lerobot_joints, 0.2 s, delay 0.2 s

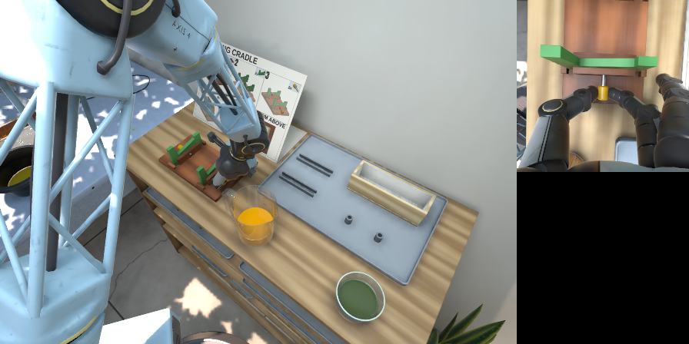R joints 37 33 -3 122 55 32 -35, 566 -282 42, 33 25 -91, 59 -81 0, 12, tips 0 -19 175, 30 95 176, 0 17 178, -30 95 176. Torso joints 516. Base. Camera -10 -265 756, 62 -13 -78, -25 -97 -4
{"j1.pos": 37.5, "j2.pos": 32.8, "j3.pos": -3.2, "j4.pos": 121.9, "j5.pos": 54.9, "j6.pos": 31.5, "j7.pos": -35.5, "grip.pos": 8, "thumb_x.pos": 0.0, "thumb_y.pos": -18.6, "thumb_z.pos": 175.0, "index_x.pos": 30.3, "index_y.pos": 95.2, "index_z.pos": 176.0, "middle_x.pos": 0.0, "middle_y.pos": 16.8, "middle_z.pos": 177.6, "ring_x.pos": -30.3, "ring_y.pos": 95.1, "ring_z.pos": 176.5, "t1.pos": 515.8, "forward.pos": 0.0, "left.pos": 0.0, "turn_left.pos": 0.0}

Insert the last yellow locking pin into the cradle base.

{"j1.pos": 36.5, "j2.pos": 32.9, "j3.pos": -2.8, "j4.pos": 121.5, "j5.pos": 55.1, "j6.pos": 31.0, "j7.pos": -34.4, "grip.pos": 0, "thumb_x.pos": 0.0, "thumb_y.pos": -1.5, "thumb_z.pos": 167.7, "index_x.pos": 30.3, "index_y.pos": 94.9, "index_z.pos": 176.1, "middle_x.pos": 0.0, "middle_y.pos": -11.3, "middle_z.pos": 164.0, "ring_x.pos": -30.3, "ring_y.pos": 95.0, "ring_z.pos": 176.5, "t1.pos": 515.8, "forward.pos": 0.2, "left.pos": 0.0, "turn_left.pos": 0.0}
